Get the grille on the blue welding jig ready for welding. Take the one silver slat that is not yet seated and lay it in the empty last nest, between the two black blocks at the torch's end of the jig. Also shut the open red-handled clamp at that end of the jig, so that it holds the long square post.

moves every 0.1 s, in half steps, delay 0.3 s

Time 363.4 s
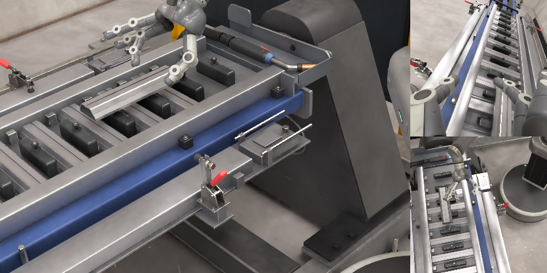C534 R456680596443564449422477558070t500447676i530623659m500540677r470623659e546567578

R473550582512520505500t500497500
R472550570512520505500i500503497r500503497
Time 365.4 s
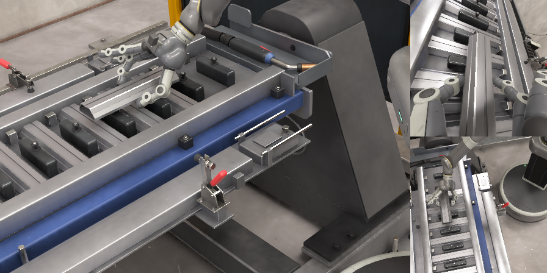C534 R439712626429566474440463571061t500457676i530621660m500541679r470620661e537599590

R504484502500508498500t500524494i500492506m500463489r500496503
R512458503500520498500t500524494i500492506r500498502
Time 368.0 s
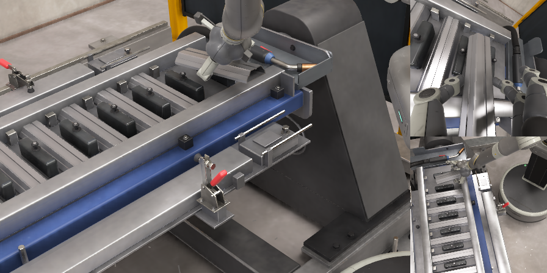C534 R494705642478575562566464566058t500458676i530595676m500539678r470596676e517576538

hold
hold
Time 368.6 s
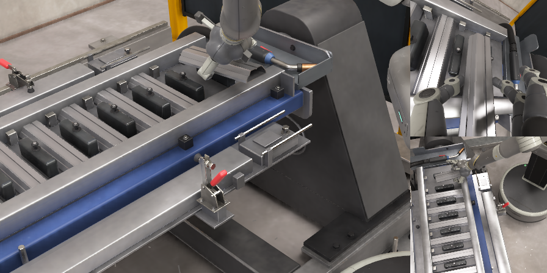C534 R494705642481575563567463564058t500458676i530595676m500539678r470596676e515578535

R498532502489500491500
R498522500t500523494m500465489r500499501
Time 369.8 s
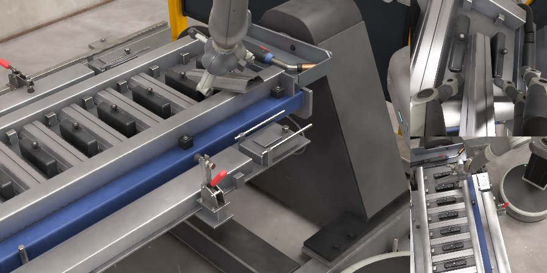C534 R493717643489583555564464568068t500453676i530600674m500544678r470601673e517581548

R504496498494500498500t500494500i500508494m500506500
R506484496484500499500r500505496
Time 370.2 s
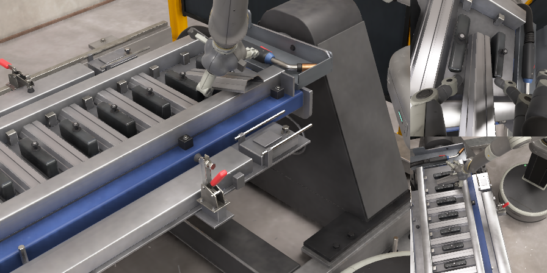C534 R494717643489583554564464568071t500452676i530621660m500546678r470621660e517581548

R512470491476500497500
R515474487474500500500
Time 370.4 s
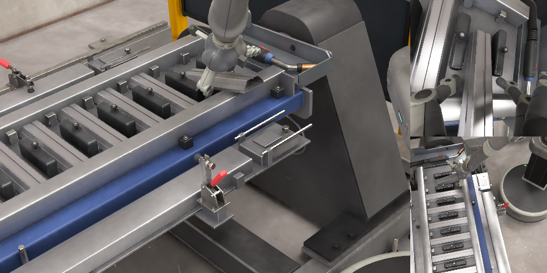C534 R494715643490587548564468570079t500448676i530624657m500550678r470624658e522576554

R527478478470500500500
R540484468466502498500
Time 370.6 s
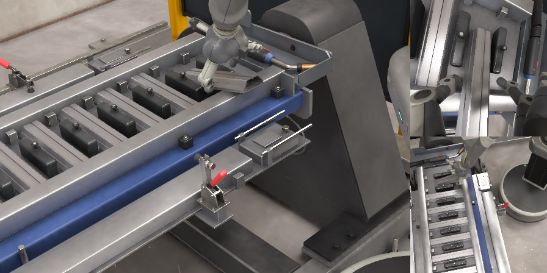C534 R496712642491591541563473573081t500447676i530624657m500551678r470624658e532570564

R544494459466500498500
R540502458468500500500e588506563
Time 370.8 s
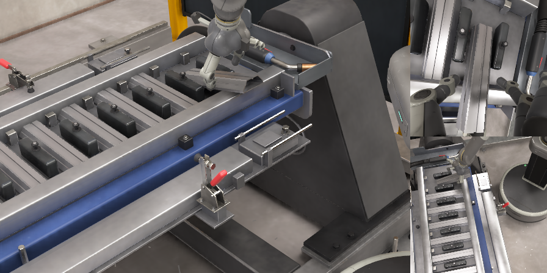C534 R498710640492594532564480575082t500446676i530624657m500551678r470624657e541566572

R534516464474500500500e574518558
R529526474482500499500e549524543
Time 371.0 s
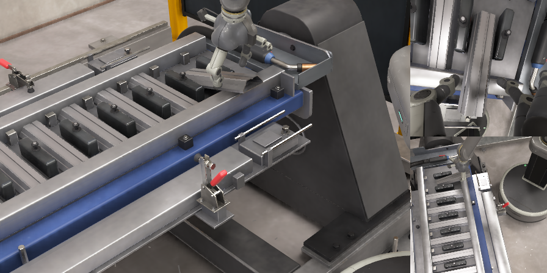C534 R503708636493598521564488576082t500446676i530624657m500551678r470624657e552564580

R515520483e528518526
R506508492
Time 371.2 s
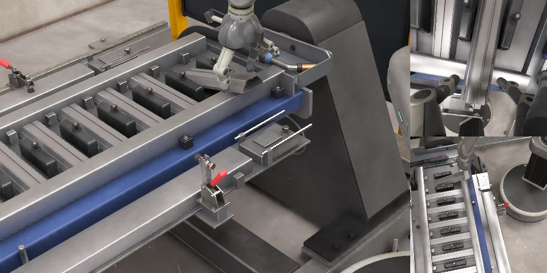C534 R507709631493599511564496577082t500446676i530624657m500551678r470624657e560564586

hold
hold
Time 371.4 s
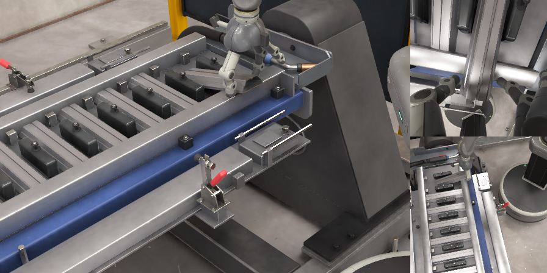C534 R510712629494600505564500577082t500446676i530624657m500551678r470624657e566566590

hold
R498500500t500508500m500493500
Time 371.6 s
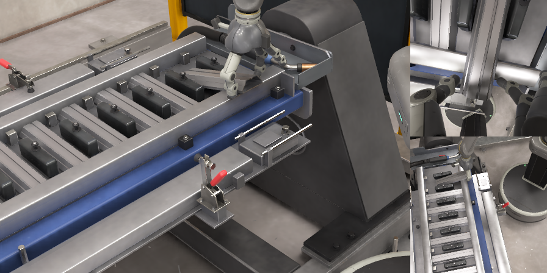C534 R510712628494600505564500577082t500446676i530624657m500551678r470624657e567567592

R498500502t500512500m500488500e506506508
Rt500512500m500488500
R498500504t500506500i500498502m500492499r500498501
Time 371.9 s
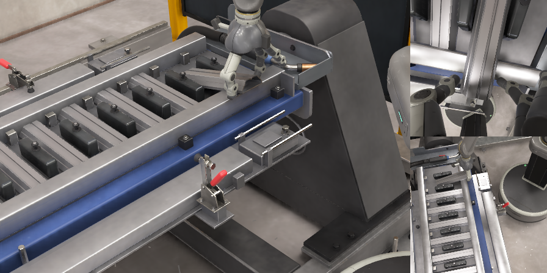C534 R510712628494600505564500577081t500447676i530624657m500551678r470624657e567567592

R485500519t500513498i500494505m500479496r500494505e503518514
R470500536t500521495i500493506m500466490r500493506e506534528
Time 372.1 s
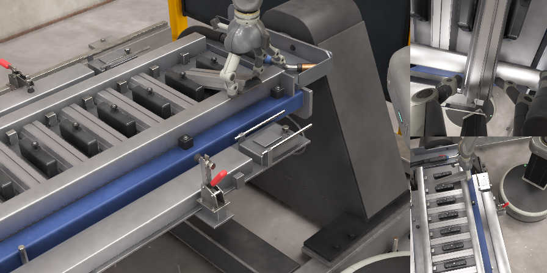C534 R509712628494600505564500577068t500453676i530624657m500544678r470624657e568567592

R463500546t500523495i500492506m500465490r500492506e510544533
R459498545t500526494i500492506m500463489r500492506e510550535
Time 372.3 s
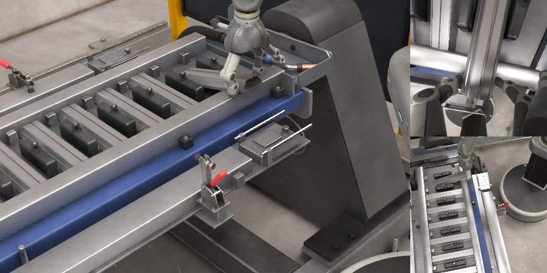C534 R509712629494600505564500577067t500454676i530624658m500544678r470623658e568568593

R462498542i500492506r500492506e508548532
R468498538i500492505r500492505e503542524
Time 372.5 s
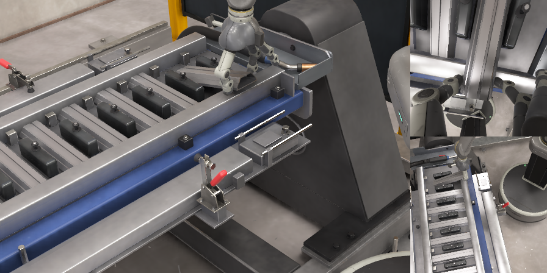C534 R505713634494600505564500577065t500455676i530619662m500543678r470618662e569571596

R481500523i500492505r500492505e501526514
Ri500492505r500492505
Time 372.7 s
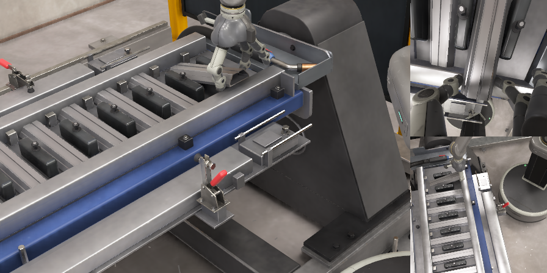C534 R500712638494600504564500577064t500455676i530614665m500543678r470613666e570577600

Ri500492505r500492505
Ri500492504r500492504
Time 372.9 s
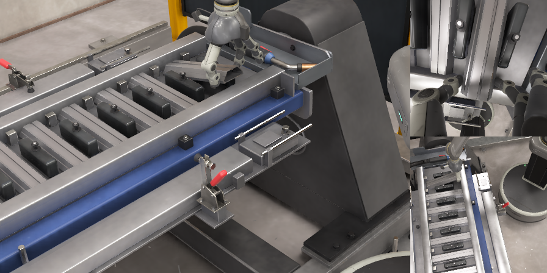C534 R497713642494600504564500577064t500455676i530609669m500543678r470608669e570582602

hold
R496504504500502500500i500496502
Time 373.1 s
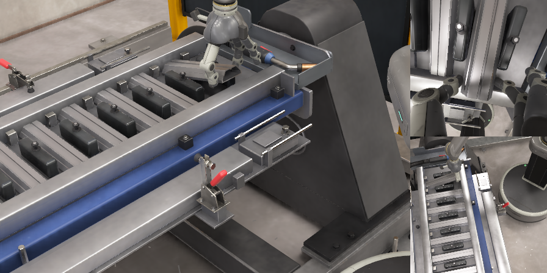C534 R497713643494600505564500577064t500455676i530604672m500543678r470604672e570583603

R490510507500502498500i500497501r500497501e496522508
R492518504e499526510
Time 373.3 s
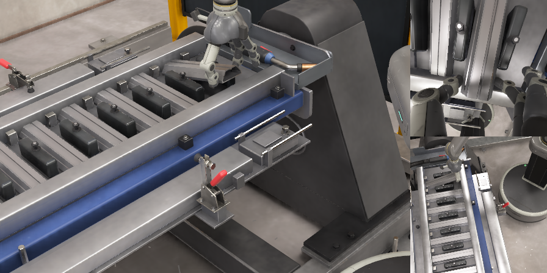C534 R497713643494600505564500577064t500455676i530599674m500543678r470598675e570583603

R498522502e500520508
R498522500502500500500e496518506
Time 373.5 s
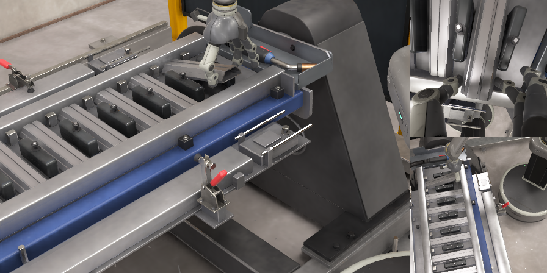C534 R496713643494600505564500576064t500455676i530597675m500543678r470597675e570583603

R498524500502502498500
R498528500
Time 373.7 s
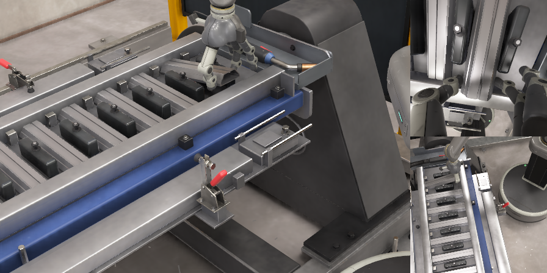C534 R496716644495600505564500576064t500455676i530595676m500543678r470595676e569587604

R498528502502500500500
R500528500502500498500
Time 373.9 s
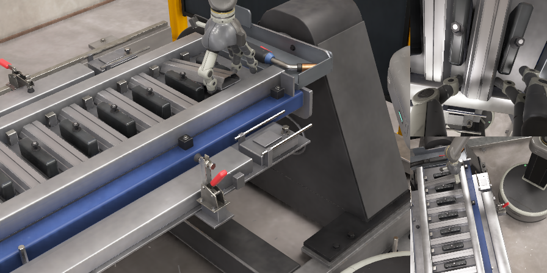C534 R496718643496600505565499576064t500455676i530595676m500543678r470595676e569588605

R500528500502500498500t500519496m500471493
R500518500t500506499m500490499
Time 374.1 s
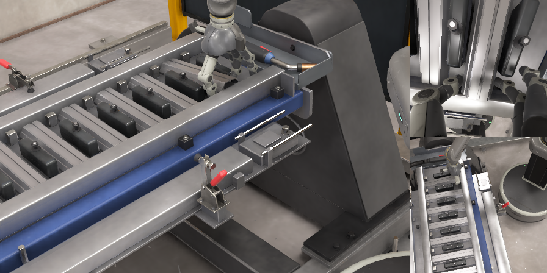C534 R496722643496600506565498576064t500455676i530595676m500543678r470595676e568590605

Rt500499500m500501500
Rt500498500m500502500
